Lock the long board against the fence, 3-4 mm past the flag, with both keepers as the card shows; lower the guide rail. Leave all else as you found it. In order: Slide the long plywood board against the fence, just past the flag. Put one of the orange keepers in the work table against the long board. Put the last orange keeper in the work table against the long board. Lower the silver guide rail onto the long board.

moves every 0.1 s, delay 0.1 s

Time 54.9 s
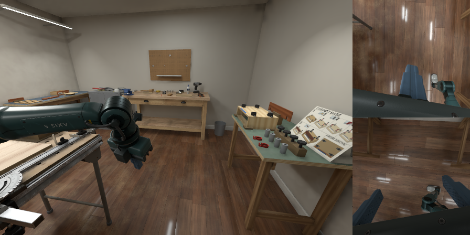C520 R623572269523596515516512402110e632557200 L472577338506595531593505464000e396529301 E511520

B565484563
B569483566
B570483566
B571483567
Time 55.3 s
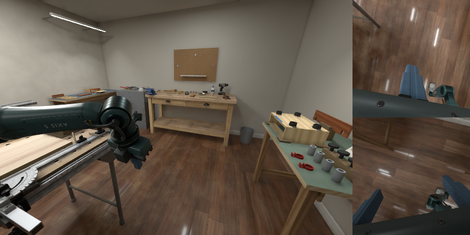C520 R623572269523596515516512402110e632557199 L472577338506595531593505464000e396529300 E511520

B571483568
B570483568
B568483566
B566484563
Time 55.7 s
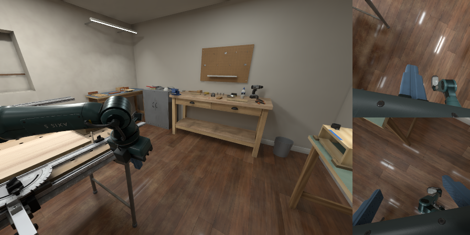C520 R623572269523596515516512402110e632557199 L472577338506595530593505464000e396529300 E511520

B563485560
B559485557
B554486552
B548487546
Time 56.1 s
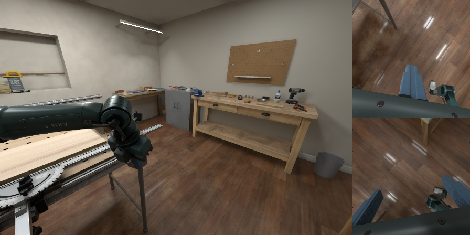C520 R623572269523596515516511402110e632557199 L472577338506595530593505464000e396529300 E511520

B542489541
B535490535
B529492528
B521494520
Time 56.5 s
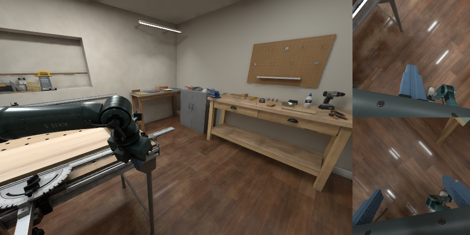C520 R623572269523596515516511402110e632557199 L472577338506595530593505464000e397529300 E511520

B514496513
hold
B502499504
B502498508
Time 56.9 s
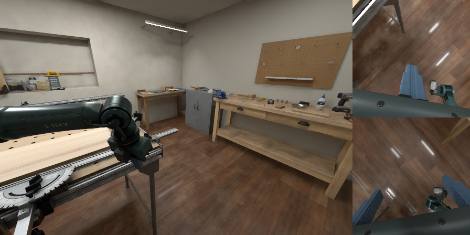C520 R623572269523596515516512402110e633557199 L472577338506595530593505464000e397529300 E511520

B504495516
B506493524
B508491531
B511490537
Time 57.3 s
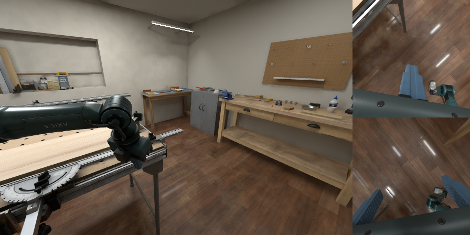C520 R623572269523596515516512402110e633557200 L472577338506595531593505464000e397529300 E511520

B512488543
B514486550
B515485556
B517484560
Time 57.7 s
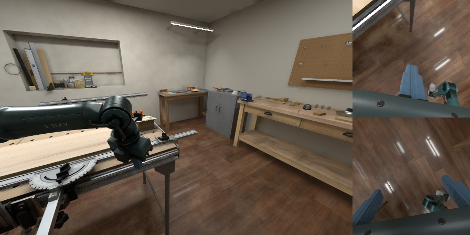C520 R623572269523596515516512402110e632557200 L472577338506595531593505464000e397529300 E511520

B518482566
B519481571
B520480575
B522480577
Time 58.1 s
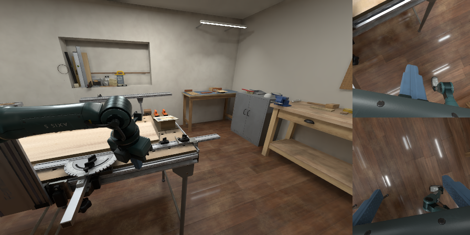C520 R623572269523596515516512402110e632557200 L472577338506595531593505464000e396529300 E511520

B523479580
B523478583
B523477585
B524477587
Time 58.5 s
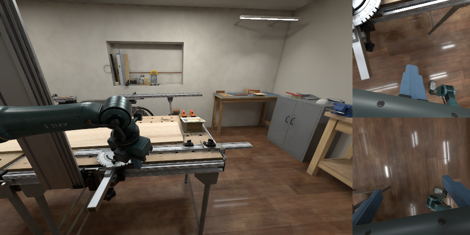C520 R623572269523596515516512402110e633557200 L472577338506595531593505464000e397529300 E511520

B525477587
B525477587
B524477586
B524478585
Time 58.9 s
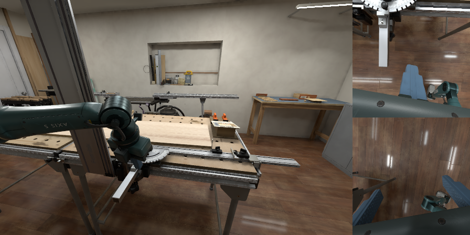C520 R623572269523596515516512402110e632557199 L472577338506595531593505464000e396529300 E511520

B523478584
B523479581
B522479578
B521480575
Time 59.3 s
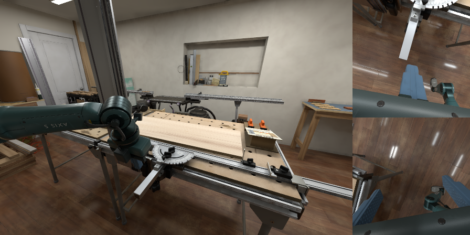C520 R623572269523596515516512402110e633557199 L472577338506595531593505464000e397529300 E511520

B519481572
B518482567
B517484561
B515485556
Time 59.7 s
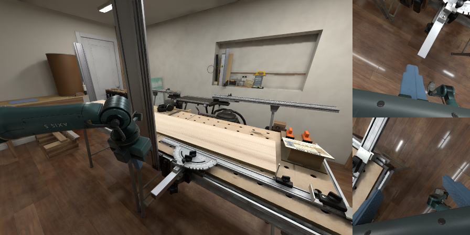C520 R623572269523596515516512402110e632557199 L472577338506595531593505464000e397529300 E511520

B514486551
B512488544
B510490538
B508491532
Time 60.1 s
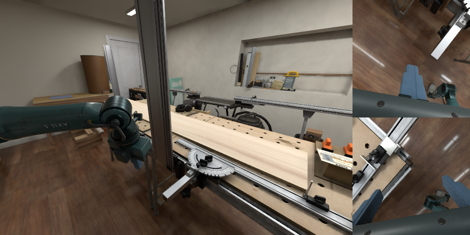C520 R623572269523596515516512402110e632557199 L472577338506595530593505464000e396529300 E511520

B506493525
B505495518
B503497510
hold
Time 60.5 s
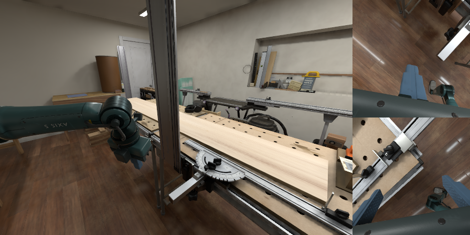C520 R623572269523596515516512402110e633557199 L472577338506595530593505464000e397529300 E511520

hold
hold
E489503
E464509
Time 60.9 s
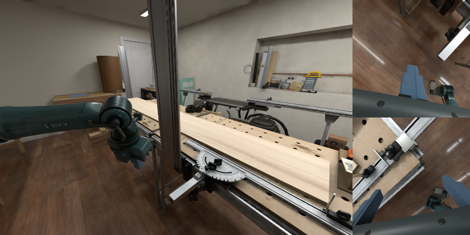C520 R623572270523596515517512402110e633557200 L471577338506595531594505465000e396529300 E511520

E431518
E397527
E373533
E361537
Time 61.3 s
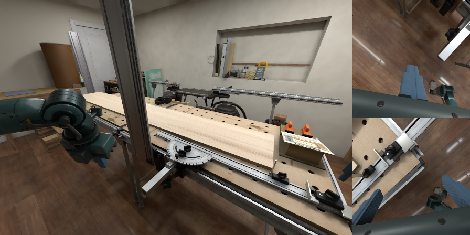C526 R600570310516596523551512415110e634555249 L434575320495595531600505500000e378527258 E490526

E364536
E382531
E412523
hold
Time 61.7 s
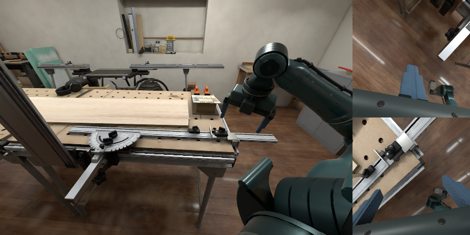C534 R545567349502596527587512452110e606552313 L397572274480595524586505550000e380524192 E460534

hold
hold
hold
hold
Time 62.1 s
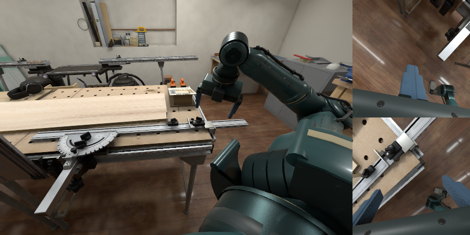C535 R535567353500596527590512459110e598552322 L394571266478595522582505557000e383523182 E455535

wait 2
B501499502
B505496507
B512490517
B519484528
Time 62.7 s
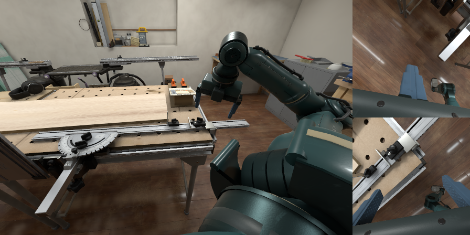C535 R535566353500596528590512459110e598552322 L394571266478595522582505557000e383523183 E455535

B526479538
B532475546
B538471553
B541468558
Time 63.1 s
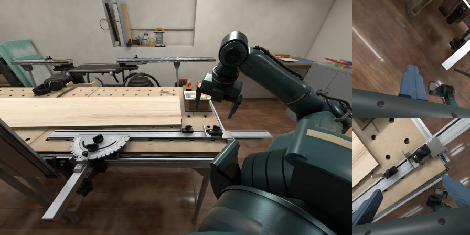C535 R535567353500596528590512459110e598552322 L394571266478595522582505557000e383523182 E455535

B544466561
B544466563
B544467562
B542468559
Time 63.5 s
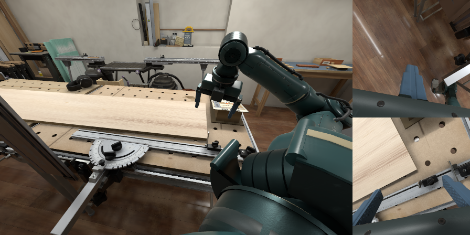C535 R535567353500596527590512459110e598551322 L394571266478595522582505557000e383523182 E455535

B539470554
B533474548
B527478540
B521483531
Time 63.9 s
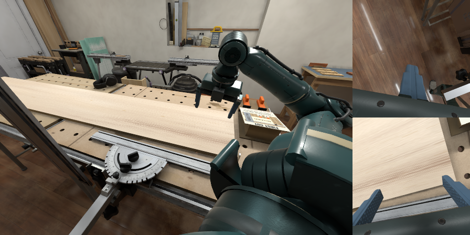C535 R535567353500596527590511459110e598551321 L394571266478595522582505557000e383523182 E455535

B514489520
B507495510
hold
hold
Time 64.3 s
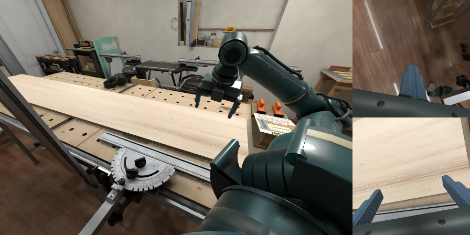C535 R535567353500596527590512459110e598551322 L394571266478595522582505557000e383523182 E455535

hold
hold
hold
hold
R512506515499500500460e506502492
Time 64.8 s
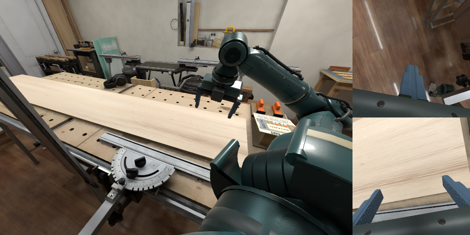C535 R535567353500596527590512459110e598551322 L394571266478595522582505557000e383523182 E455535

R525513531497499499460e513501484
R532516538496499498460e513498484
R532515538497499498460
R531515537497499499460
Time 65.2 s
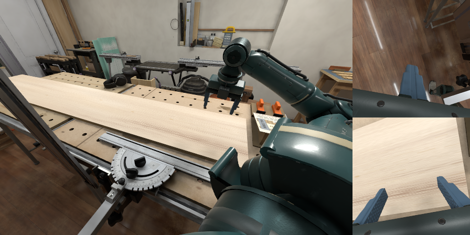C535 R547572367501597523591508460083e602551316 L394571266478595522582505557000e383523182 E455535

R531515538497500499460
R531516538498500498460
R531516538498499498460
R531515538497499498460
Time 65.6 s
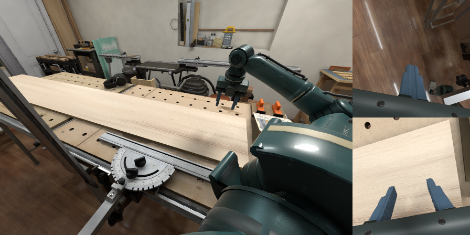C535 R560579382503598518592505460047e602549317 L394571266478595522582505557000e383523182 E455535

R531515538497499498460
R530515538498499498462
R529516537498499499500
R524517534498500499500
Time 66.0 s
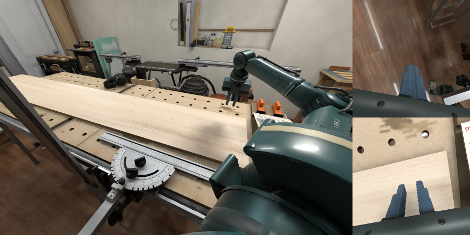C535 R573585398504599514592501461011e598546322 L394571266478595522582505557000e383523182 E455535

R519518531
R514519528
R510518524
R506512515
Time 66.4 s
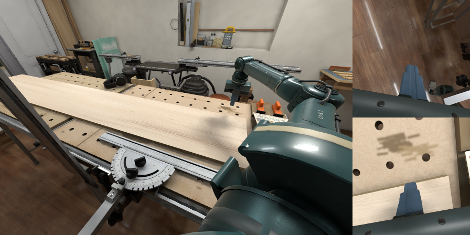C535 R579593409505599512592500461000e592544329 L394571266478595522582505557000e383523182 E455535

R502504506
hold
hold
R504511497
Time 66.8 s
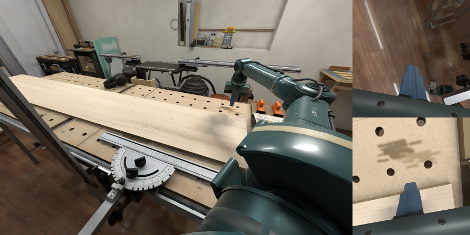C535 R580594411505599513592500461000e591544330 L394571266478595522582505557000e383523182 E455535

R509523493
R511528491
R509526492
R504522493
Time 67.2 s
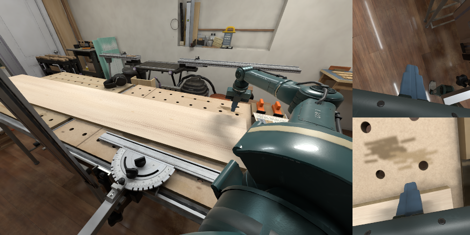C535 R584604408506599513592500461000e594545327 L394571266478595522582505557000e383523182 E455535

R500518493
R497511491
R495503489
R495500489e507505491 Le500499500
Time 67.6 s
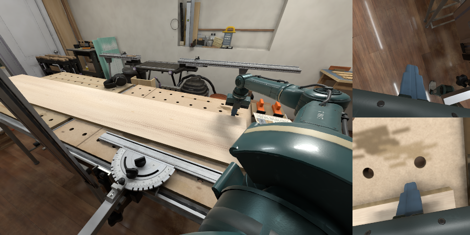C535 R583609404506599514592500461000e597546324 L394571266478595522582505557000e383523182 E455535

R495500488
R494500485
R494500484
R494501487
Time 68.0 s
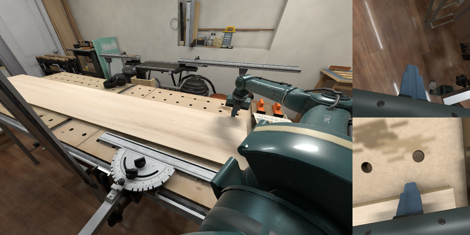C535 R582609401506599515592500461000e599547321 L394571266478595522582505557000e383523182 E455535

hold
hold
hold
R495502491
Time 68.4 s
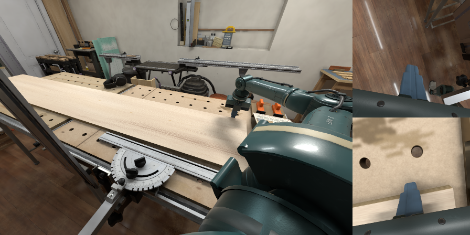C535 R582609401506599515592500461000e599548320 L394571266478595522582505557000e383523182 E455535

R493502487
R492502484
R492502484
R493502487
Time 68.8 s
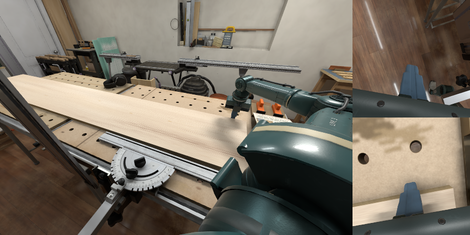C535 R581609398506599515592501460000e601548318 L394571266478595522582505557000e383523182 E455535

R494502490
hold
hold
R498502491
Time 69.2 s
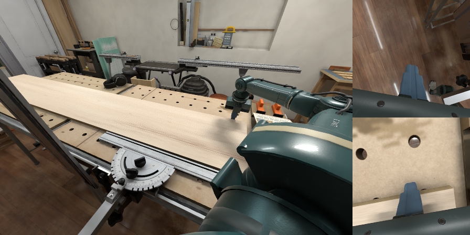C535 R580609397506599515592500460000e601548318 L394571266478595522582505557000e383523182 E455535

R501501488
R502502485
R502502484
R501502486
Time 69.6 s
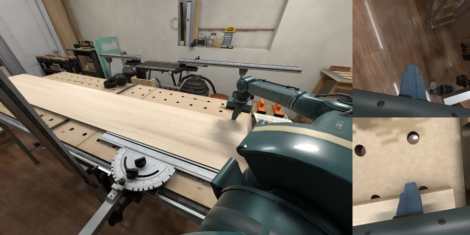C535 R580609394505599515592501461000e603548315 L394571266478595522582505557000e383523182 E455535

hold
hold
hold
R505500497
R508494504
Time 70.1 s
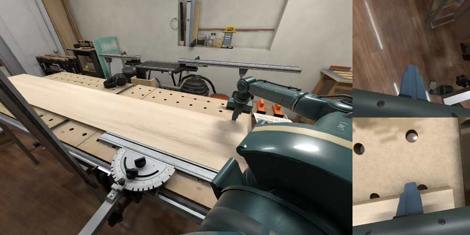C535 R580608394505599516592502461000e603548315 L394571266478595522582505557000e383523182 E455535

R508478509
R505465511500499500540
R507462513504499498540
R511467517508500496540
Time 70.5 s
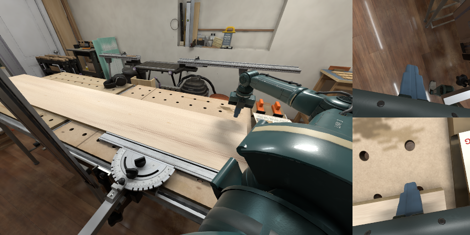C535 R583598398505599514592501461003e602547318 L394571266478595522582505557000e383523182 E455535

R516473523512501495540
R519478527515500494534e500503499
R522480529517500493500e501505498
R524482527517500493500
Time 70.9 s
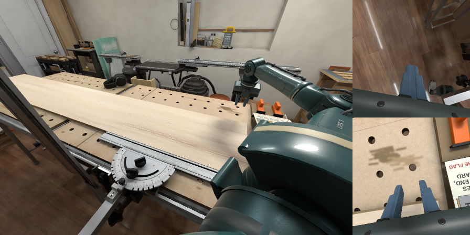C535 R590587407513594532592500461039e602548318 L394571266478595522582505557000e383523182 E455535

R529485523517500493500
R535488518517501493500
R543492513517501493500
R549496508517501492500
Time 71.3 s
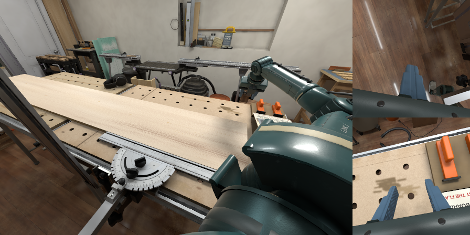C535 R604581417522582553592501461051e605549313 L394571266478595522582505557000e383523182 E455535

R553499505516501493500e512509476
R551499503515501494500e510510478
R533500501510501496500e506506486
R512500500e502503495
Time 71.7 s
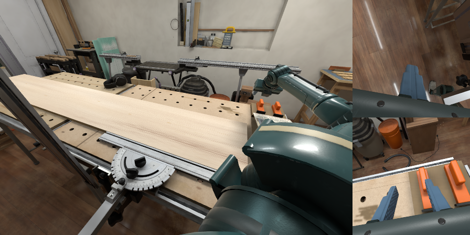C535 R625580418530566569592500460051e609552305 L394571266478595522582505557000e383523182 E455535

hold
hold
R504514505
R507527509500499500500
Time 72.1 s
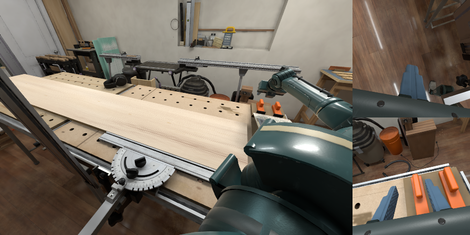C535 R626581419531564570592500460051e608553306 L394571266478595522582505557000e383523182 E455535

R508532511
R507528510500499500500
R505522509
R503516507
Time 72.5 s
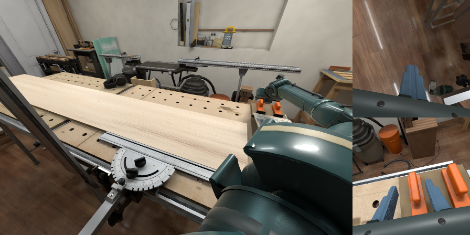C535 R629593423530564570592500461051e606552310 L394571266478595522582505557000e383523182 E455535

R502509504
hold
hold
R500500500500500499460
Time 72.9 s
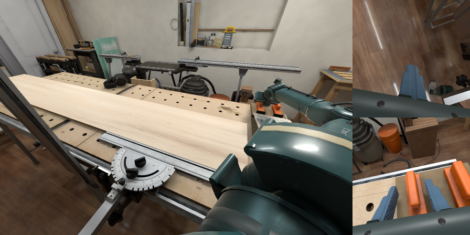C535 R630597425530564571592500461051e605552312 L394571266478595522582505557000e383523182 E455535

R500500500500500499460
R500500500500500500460
R500500500500500500461
Re500503499
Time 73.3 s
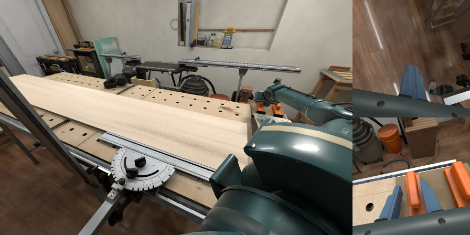C535 R630597425530564571592500461026e605552312 L394571266478595522582505557000e383523182 E455535

hold
hold
hold
hold
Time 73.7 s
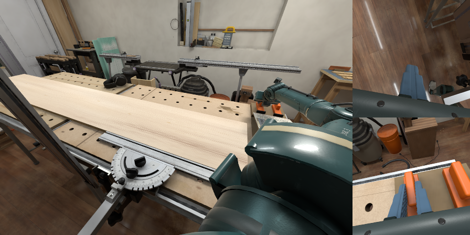C535 R630596424531564570592499461016e605552312 L394571266478595522582505557000e383523182 E455535

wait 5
R499491500500499501500
R498483501
R491480501
R481483503
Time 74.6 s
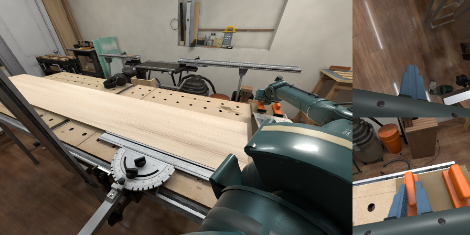C535 R629592425530564571592500461016e605552311 L394571266478595522582505557000e383523182 E455535

R467489505
R455494508
R449497507e493500512
R450500505
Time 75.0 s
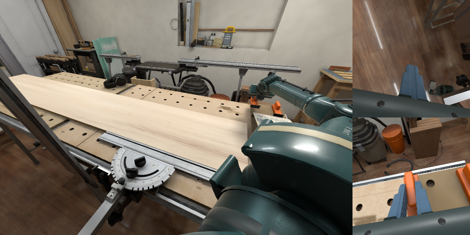C535 R614588427530564571592500462016e604551314 L394571266478595522582505557000e383523182 E455535

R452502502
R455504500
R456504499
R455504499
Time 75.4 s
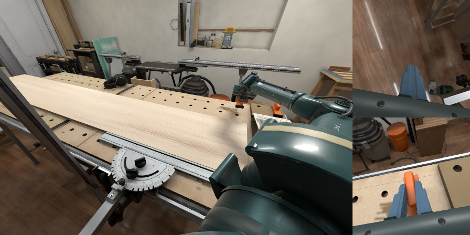C535 R594590428530564571592500461016e601550318 L394572266478595522582505557000e383523182 E455535

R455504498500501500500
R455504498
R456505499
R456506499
